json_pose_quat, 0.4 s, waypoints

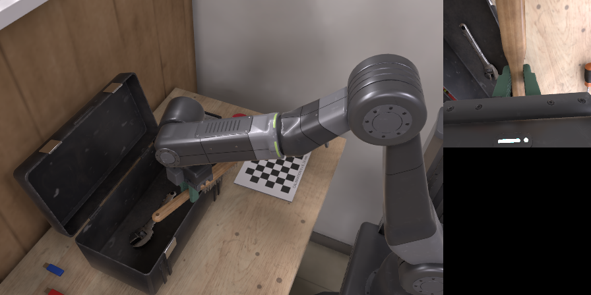R 123 -519 1105, 0 0 -100, 31 95 0, 19. Camera 620 -196 1866, -62 -30 -72, -43 90 -1
{"arm": {"position": [0.123, -0.519, 1.105], "rotation": [0.001, 0.156, 0.988, 0.002], "gripper": 0.019}}

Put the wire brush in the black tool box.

{"arm": {"position": [0.129, -0.584, 1.092], "rotation": [-0.001, 0.020, 1.000, 0.002], "gripper": 0.000}}
